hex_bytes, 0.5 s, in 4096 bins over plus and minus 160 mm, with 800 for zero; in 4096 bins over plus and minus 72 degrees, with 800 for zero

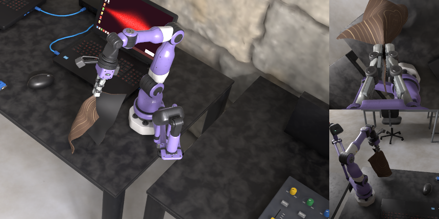R -83 1200 1174, -24 96 -17, -37 7 93, 3. Camera 2234, 9 73 68, 99 -12 0

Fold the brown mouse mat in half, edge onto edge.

800800800800800800FFF
